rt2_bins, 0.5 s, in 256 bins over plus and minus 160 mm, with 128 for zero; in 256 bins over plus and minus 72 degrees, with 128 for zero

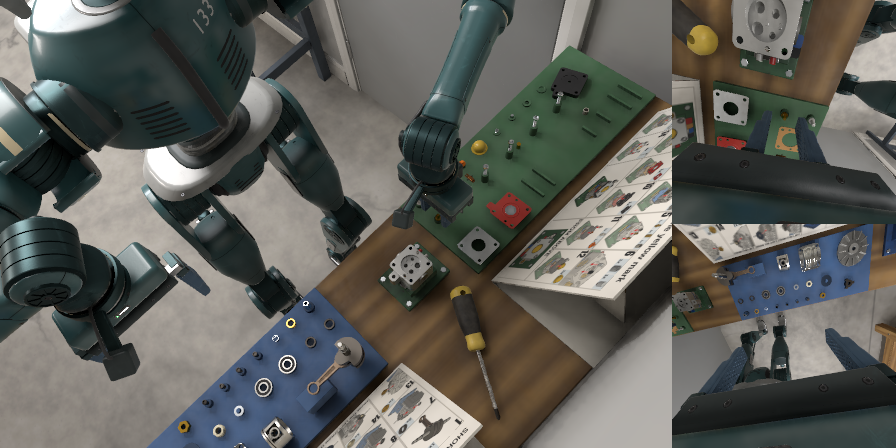R 348 -229 298, 0 0 -100, 0 -100 0, 110. L 404 168 52, 0 0 -100, -100 0 0, 34. Base. Camera 692 -94 888, -42 14 -89, 66 72 -20

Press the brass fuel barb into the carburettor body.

0 128 128 128 128 128 128 0 127 128 125 128 128 128 194 128 128 128
